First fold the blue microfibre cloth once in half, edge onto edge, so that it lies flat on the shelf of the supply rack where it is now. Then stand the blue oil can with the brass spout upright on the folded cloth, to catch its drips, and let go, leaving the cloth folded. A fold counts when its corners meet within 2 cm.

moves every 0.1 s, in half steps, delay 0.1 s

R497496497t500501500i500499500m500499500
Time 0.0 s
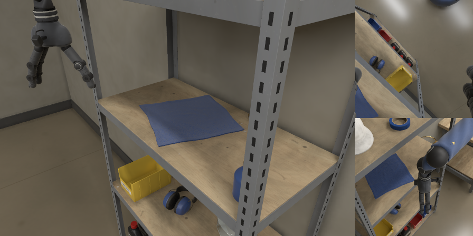C530 R412580446501600500401501513152t500408677i515590678m485590678e460476348

R502500499502504499500t500509500i500491500m500491500
R509506501503508497500t500512500i500488500m500488500
R519512504507514495500t500511499i500489499m500489499
R529518508512522491500t500508499i500490499m500490499
R537524512513528489500t500507500i500489500m500489500
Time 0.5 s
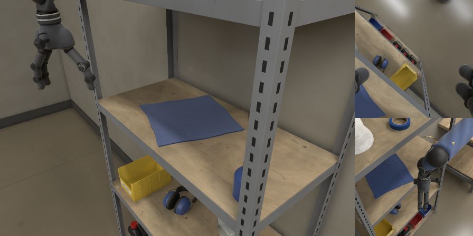C530 R416583447503600503402502521133t500421677i515577678m485577678e461477347

R539526513515530488500t500506500i500488500m500488500
R539526513517532487500t500506500i500488500m500488500
R541526512517532489500t500507500i500488500m500488500
R542526514517532489500t500508500i500488500m500488500
R544528513517532487500t500508500i500488500m500488500e512524508
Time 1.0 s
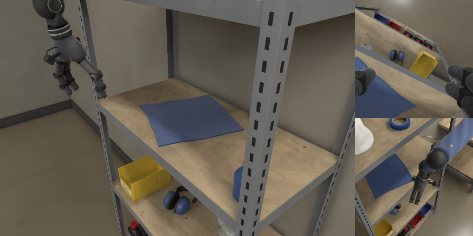C530 R428591452516598514413507549105t500431677i515559678m485559678e464480346

R542528514517532487500t500509500i500488500m500488500e508524514
R542528514517532487500t500509500i500488500m500488500e505520518
R542526514515532488500t500510500i500488500m500488500e501516519
R542528514515532488500t500510500i500488500m500488500e498518524
R542528514516532485500t500510500i500495500m500495500e495518527
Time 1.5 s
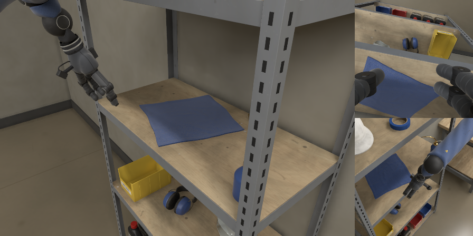C530 R441599456531593520433507574073t500445677i515541678m485541678e465484349

R542526514516532485500t500512500i500495500m500495500
R539526513515530488500t500512500i500496500m500496500
R537524514515528488500t500512500
R530520510513522489500t500507499i500492499m500492499
R519514506510516492500t500503500i500499500m500499500
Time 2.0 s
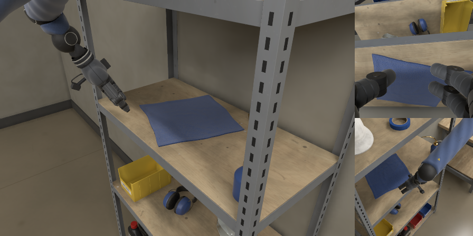C530 R454607461548585521458502591046t500464677i515532678m485532678e462488358

R510504503505510496500t500501500i500501500m500501500
R504500499t500501500
hold
R497496497
hold
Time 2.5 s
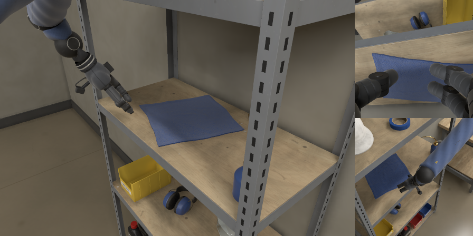C530 R456608461550584520462500592046t500465676i515533678m485533678e461488360

hold
hold
R495494498
R494494496
hold
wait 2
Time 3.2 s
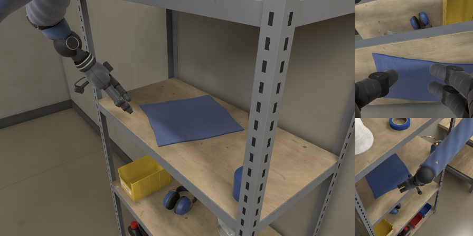C530 R455608461550584520462500592046t500465676i515533678m485533678e461488360

R497496499
hold
Re504514499
R497494497e503518497
Re502520495
Re500520496
Re500522494
Re499524492
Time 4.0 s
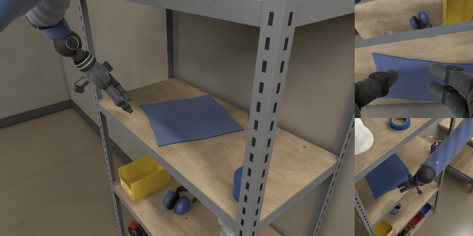C530 R455608461550584521462500592046t500465676i515533678m485533678e461491358

Re499528492
Re499530492
Re497528493
Re497528493
Re497528493
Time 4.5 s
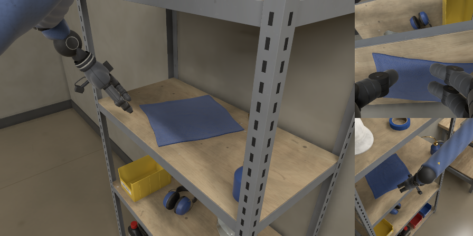C530 R455608461550584521462500592046t500465676i515533678m485533678e460496355

R496496500e497530493
Re495530493
Re495532493
Re497532493
Re497532493
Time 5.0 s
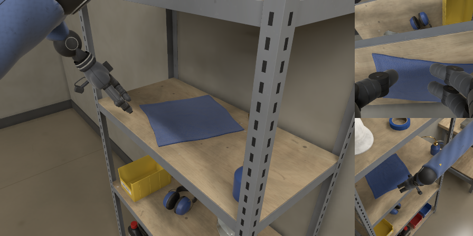C530 R455608461550584521462500592046t500465676i515533678m485533678e459503352

Re495530493
R497498499e495530493
Re496528495
Re497524499
Re500518500
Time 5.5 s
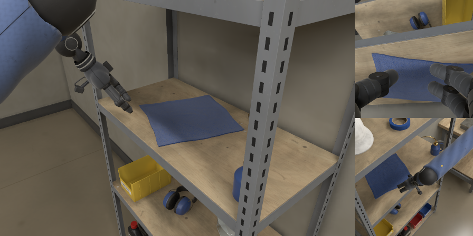C530 R455608461550584521462500592046t500465676i515533678m485533678e457509349

Re500514500
hold
hold
hold
hold
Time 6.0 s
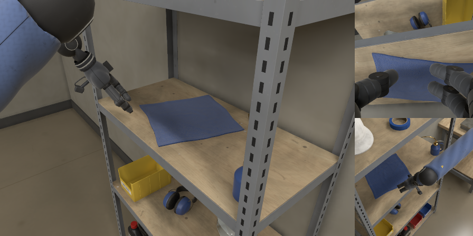C530 R455607461550584520462500593046t500465676i515533678m485533678e457511349

R509508495500500504500e505504492
R522518491500500511500e507498480
R542532486498502518500e518500469
R556540483497502525500e536520465
R564550482496500529500
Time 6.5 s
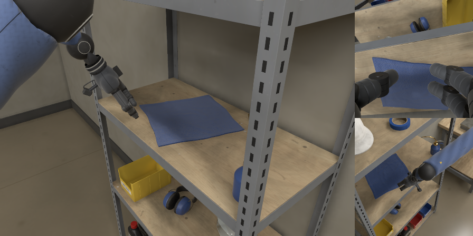C530 R463615459540590518463497593046t500465676i515533678m485533678e460511342

R568554483496500529500
R572550481498502524500
R568542481499502515500
R555530481501502508500
R541520484503502501500
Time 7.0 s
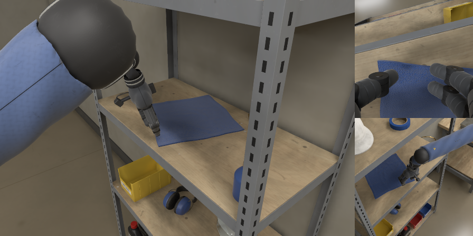C530 R480627455523596516465493593046t500465676i515533678m485533678e472523335

R532512488
R524508491501502497500
R515504494
hold
hold
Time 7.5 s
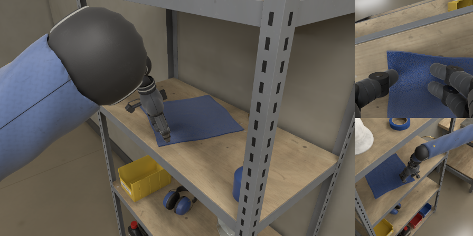C530 R488631453523596517467492594046t500465676i515533678m485533678e475527331

hold
hold
R497498499500502500500
R499502498494504507500
R500506496489508515500
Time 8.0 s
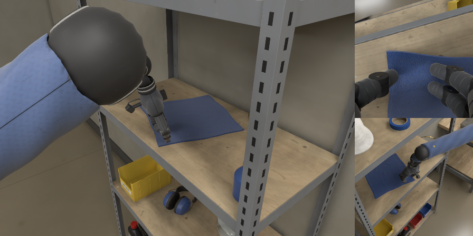C530 R488631453523596516467492594046t500465676i515533678m485533678e475527332

R500510496486508518500
R500514496487508518500
R497516497
R496516495497502503500
R498512494
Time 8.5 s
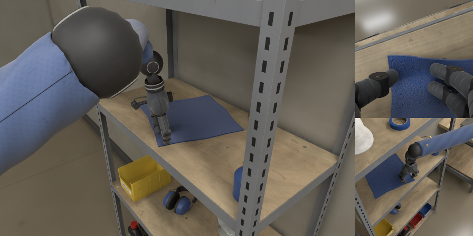C530 R488633452511599506474497596045t500466676i515533677m485533678e473528339

R499506496t500499501
R499504496t500498501i500500501
hold
Rt500498501
Ri500501501
Rt500498502
hold
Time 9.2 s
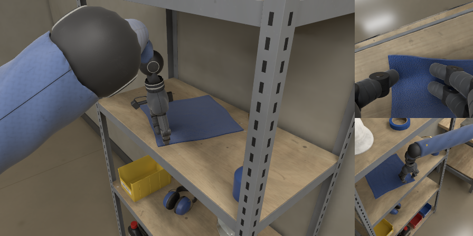C530 R488633452511599505474498596045t500466676i515533678m485533678e473528339

R499506496t500502501i500497501m500496500
R497504499t500505500i500495500m500495500
R496504501t500506500
R497504503t500506500i500494500m500495500
R497502503t500506500i500495500m500495500
R497502503t500506500i500495500
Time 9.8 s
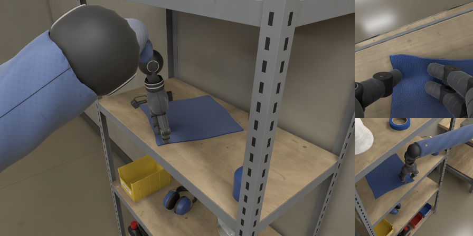C530 R487633453511599505474498597035t500471677i515529678m485528678e472527340

R497502503t500506500i500495500m500495500
R494502502t500505500i500495500m500495500
R494502502t500505500i500495500
R497502503t500505500i500496500m500495500
R497502503t500505500i500496500m500495500
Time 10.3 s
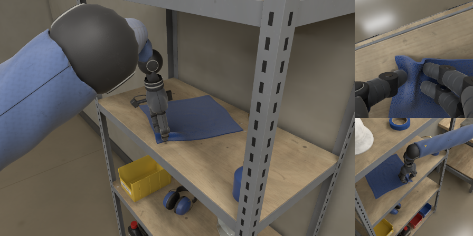C530 R487633455511599505474498597020t500479677i515522678m485521678e472527341

R495502504t500505500i500496500
R495502504t500505500i500496500m500495500
R495502504t500505500i500497501m500495500
R495502504t500504500i500497501m500495500
R495502504t500504500i500497501m500495500
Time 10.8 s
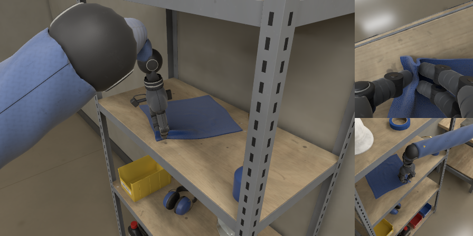C530 R486633457511599505474498597004t500488676i515515677m485514678e471527343

Rt500505500i500497501m500495500
R496502501t500501500i500496501m500494500
R497502499t500500499i500496500m500494499
Rt500500499i500495500m500493499
Ri500494500m500492499
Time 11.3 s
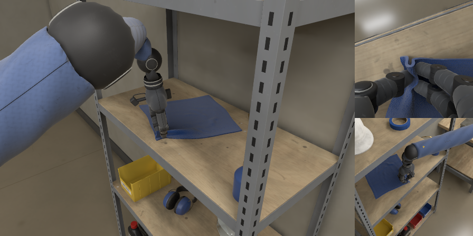C530 R486633458511599505474498597001t500487677i515511678m485510679e470527344

Rt500507497i500496498m500494497
Rt500519491i500487494m500486493
R499504496t500530484i500479489m500478488
Rt500533482i500477488m500474486
hold
R499502496
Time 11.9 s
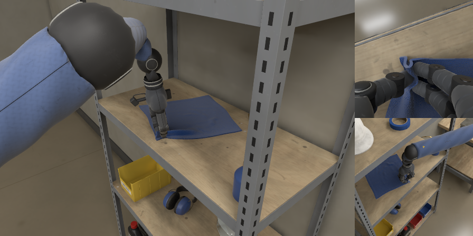C530 R486633458511599505474498597000t500489676i515508677m485508678e470527344

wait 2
R497496499504500494500
R494494500509500490500
R490488502513498484500
R490478506517498478500
R486466514520500475500
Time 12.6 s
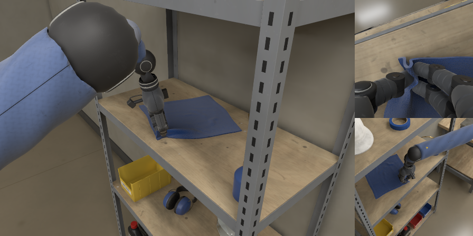C530 R486632459519597512473493596000t500489676i515508677m485508678e471526341

R482458520522500472500
R478450528523498472500
R476446533522496474500
R476446537517496478500
R475448542511498483500
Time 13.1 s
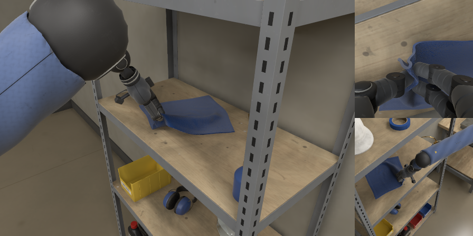C530 R481619468542585532467481593000t500489676i515508677m485508679e468519337

R474452550506498489500
R474460555504496494500
R472482556502496499500
R472504556500496504500
R475520552497496508500
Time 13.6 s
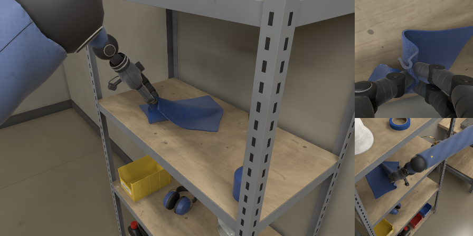C530 R475612481545582535465480591000t500489676i515508677m485508679e460514346

R478524545497496508500
R482520532498496507500
R486514520
R493504509501498502500
hold
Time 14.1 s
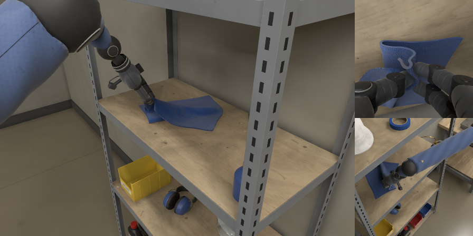C530 R471618491539586534463481591000t500489676i515508677m485508679e456517357

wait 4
R497496497
hold
hold
hold
R495504504499500503500
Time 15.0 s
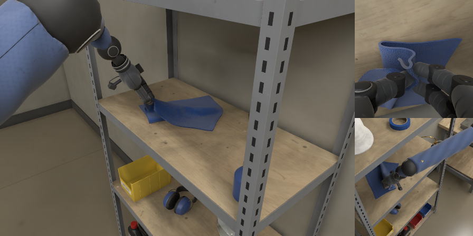C530 R471618491539586534463480591000t500489676i515508677m485508679e456517357

R494512511498500507500
R491518521498498511500
R492522524497498514500
R490526525495498515500
R490526525497498514500
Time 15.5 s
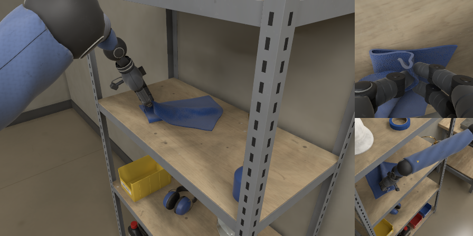C530 R470624496530590532464480591000t500489676i515508677m485508679e456521361

R491520521499498513500
R494512513499498509500
R496504506
R496498501501500502500
hold
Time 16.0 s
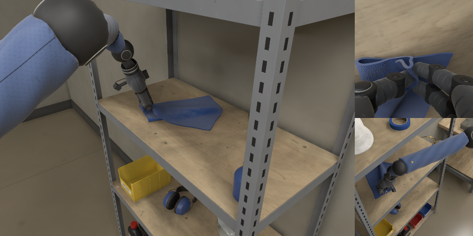C530 R468629501523593531465479591000t500489676i515508677m485508678e456525366

hold
Rt500530483m500475487
Rt500518489i500488493m500487492
Rt500495498i500509499m500509498
Rt500478501i500523501m500524500
Rt500474501i500526501m500526500
Rm500521501
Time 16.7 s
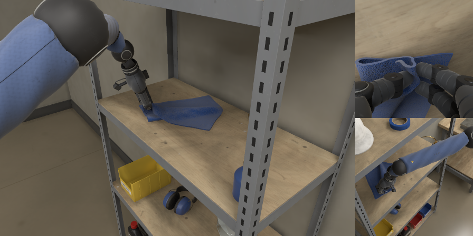C530 R468629501522593531465478591021t500477676i515521677m485521678e456526366

Rt500492500i500508500m500508500
Rt500499500
Ri500499500m500499500
hold
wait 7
R497486497502500495500
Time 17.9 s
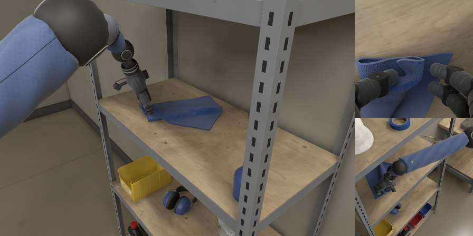C530 R468629501522593531465478591047t500464676i515534678m485534678e456526366

R497476497504500488500
R500462496506502481500e491488499
R511458489509506477500
R539468479512512481500
R568482470515516488500
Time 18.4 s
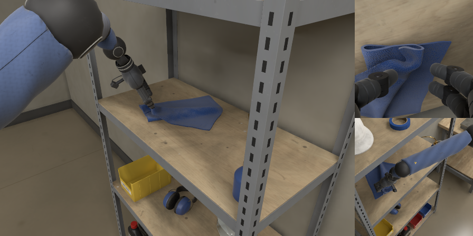C530 R471621499536587535465478591047t500464676i515534678m485534678e454522364

R583496464514518492500
R583500464513518495500
R579500466514520497500
R579498466514520497500
R581500465510520498500
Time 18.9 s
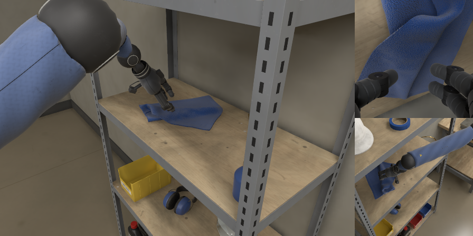C530 R496621490547579539481467592047t500464676i515534678m485534678e465525351

R581502465507520502500
R579508466498522507500
R574514470490522512500
R566516477485522516500
R561516479483520517500
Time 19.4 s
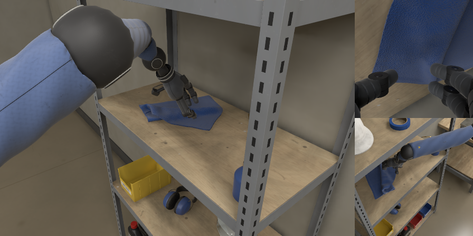C530 R515624482547584528500468595047t500464676i515533678m485534678e468528349

R550510481484516515500
R539508483487514511500
R527504486492510507500
R521502488493508505500
R510500492
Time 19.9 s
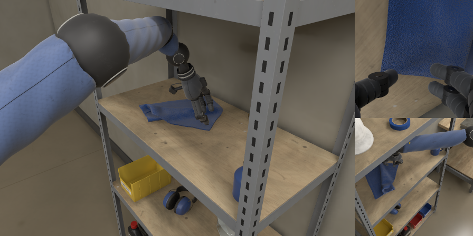C530 R527628478539591513515480597047t500464676i515533678m485534678e465533360

hold
hold
R497494497
hold
hold
R499500496496500506500
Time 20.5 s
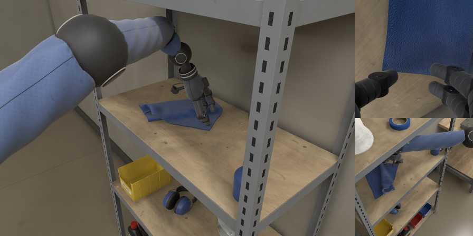C530 R527628477539591511516481597047t500464676i515533678m485534678e464533362

R500504494490500514500
R500508494486500518500
R499512492486500518500
R498514494490500512500
R498516494
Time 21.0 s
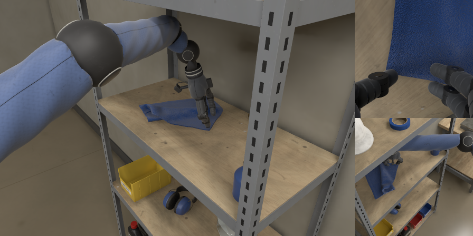C530 R528631476526596503518493598047t500464676i515533678m485534678e458539373

R498514494498500501500
R497510493
R497508497t500501500i500499500m500499500
R497506497t500503500i500496500m500496500
R497504497t500506499i500494499m500494499
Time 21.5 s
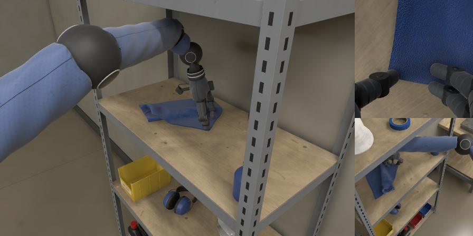C530 R527633476525597501518494598045t500466676i515534678m485534678e458540374

R499504496
R499504496i500496500
Rt500500501m500499500
hold
Rt500498501i500499501m500501501
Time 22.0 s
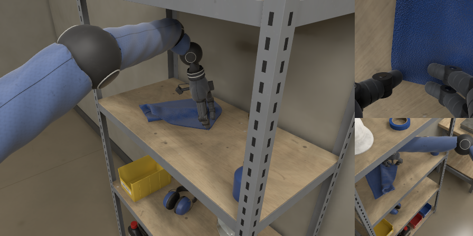C530 R527633476525597501518494598035t500471675i515530677m485528677e458540374

R499504496t500506499i500494499m500495499
R498504501t500516495i500485497m500486497
R498504501t500527489i500477493m500478493
R499502503t500525489i500478493m500479493
R499500503t500517493i500483495m500484495
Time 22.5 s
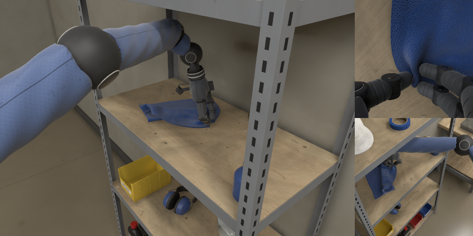C530 R527634477525597501518494598000t500493668i515512672m485511673e457541375

Rt500512496i500487497m500488497
R496498501t500513495i500487496m500488496
R499500503t500514494i500486495m500487495
R498502505t500515493i500485494m500486494
R498502505t500516493
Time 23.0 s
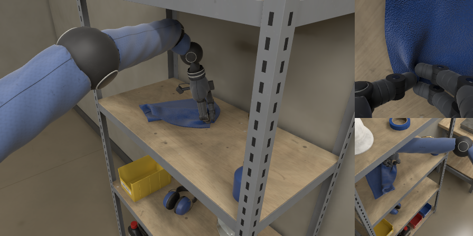C530 R528634478525597501518494598000t500493670i515511674m485509674e456541377

R498502505i500484494m500485493
R500504504
R499504503t500517492m500484493
R499502503i500483493
R500502504
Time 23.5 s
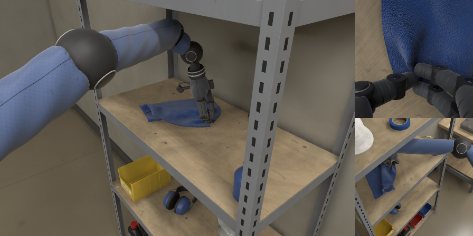C530 R528634480525597501518494598000t500493671i515510675m485509675e455543379

R498502505t500518491i500482493m500483492
R497502503
hold
Rt500519490i500482492m500483492
hold
Ri500481492
hold
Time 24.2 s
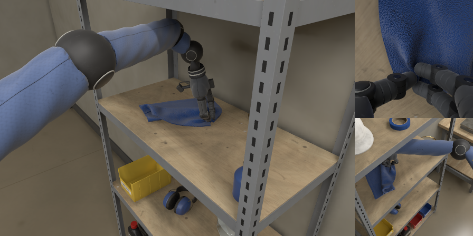C530 R528633481525597501518494598000t500493672i515510675m485509676e454543381

hold
R497498497505500496500t500520489m500482491
R497498499509500490500
R497494499516498485500
R495488504521496481500
R494480507526494477500
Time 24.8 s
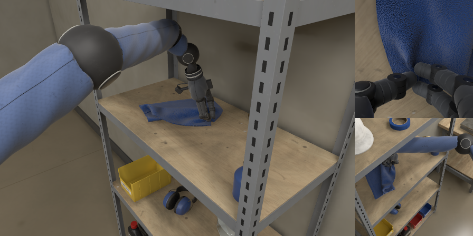C530 R528633482532594509516485598000t500493672i515510676m485508676e459540373

R492474512525490476500
R493468515522486474500i500480491
R494468517520484475500
R494470517519482476500t500520489
R495472515517484476500
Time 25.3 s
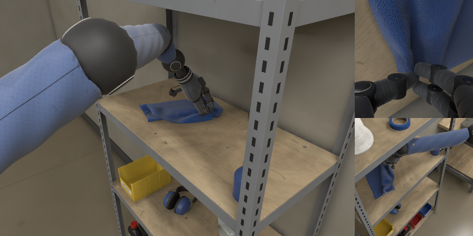C530 R528626487550581531500464593000t500493672i515510676m485508676e469534354

R495478510513488482500
R497482508508490488500m500481491
R497490503504494494500
hold
R497496497502500499500t500520489
